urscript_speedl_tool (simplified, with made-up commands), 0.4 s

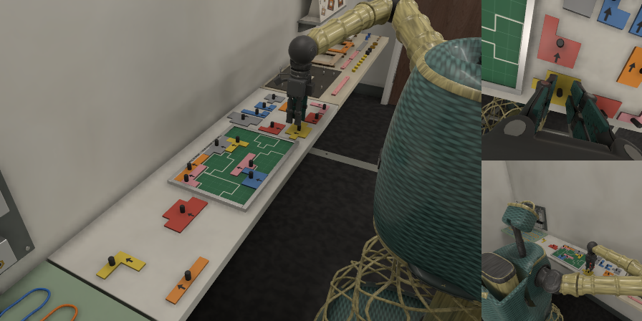R 192 604 1135, 0 100 0, 48 0 88, 28. Camera 657, 0 57 82, 100 -1 0

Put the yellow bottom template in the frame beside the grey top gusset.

speedl(in_tool([0.001, 0.000, 0.039, 0.00, 0.00, 0.00]), a=5)
rq_move(201)
